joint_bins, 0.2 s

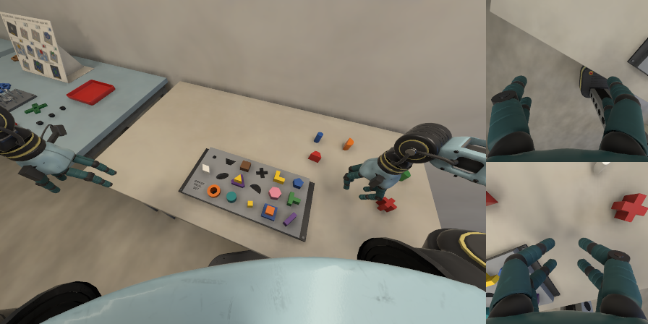R joints 56 109 -74 133 -93 70 -14, 293 -401 82, 1 1 -100, -76 -65 -1, 33, tips 19 -25 131, 19 24 132, -19 24 131, -19 -25 131. L joints 87 91 -83 118 -88 94 -63, 377 398 165, 0 0 -100, 0 -100 0, 112, tips 19 66 131, 19 -66 131, -19 -66 131, -19 66 131. Torso joints 730. Base. Camera 122 -9 561, 55 -7 -83, -13 -99 0

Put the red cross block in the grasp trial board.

125 147 118 110 140 116 110 74 128 128 128 128 128 128 128 128 128 128 128 128 128 128 128 128 128 128 128 255 128 128 128 128 128 128 128 128 128 128 128 128 128 128 128 128
